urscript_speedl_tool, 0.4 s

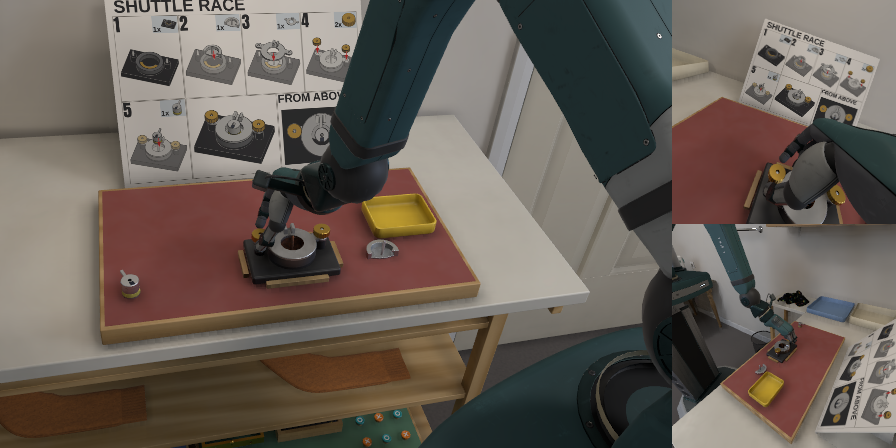R -44 612 750, -39 92 -3, -9 0 100, 21, tips 16 21 124, 15 72 125, 7 43 74. Base. Camera 689, 6 62 79, 100 -9 0

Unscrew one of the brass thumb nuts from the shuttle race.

speedl(in_tool([0.000, -0.001, -0.002, 0.00, 0.01, -0.01]), a=5)
rq_move(209)
set_thumb([-0.002, 0.010, 0.000])
set_index([0.001, -0.013, 0.000])
set_middle([0.000, 0.000, 0.000])
set_base([0.000, 0.000, 0.000])
